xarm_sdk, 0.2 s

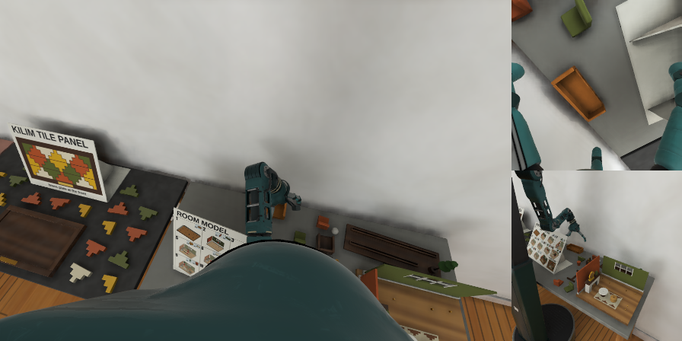R 447 40 136, -12 2 -99, -48 88 8, 148, tips 0 -108 135, 95 55 137, -93 54 138. Base. Camera 98 17 922, 54 13 -83, 24 -97 0
arm.set_servo_cartesian([447.5, 39.6, 135.8, 175.6, -5.5, -151.0])
arm.set_gripper_position(850)
arm.move_thumb(0.0, -107.9, 135.1)
arm.move_index(94.5, 54.6, 137.3)
arm.move_middle(-93.4, 53.9, 138.0)
base.move(0.0, 0.0, 0.0)

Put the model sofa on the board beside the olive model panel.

arm.set_servo_cartesian([456.1, 62.5, 110.0, 173.7, -10.1, -147.8])
arm.move_thumb(0.0, -108.0, 135.0)
arm.move_index(94.1, 54.5, 137.6)
arm.move_middle(-94.1, 54.5, 137.2)
base.move(0.2, 0.0, 0.0)
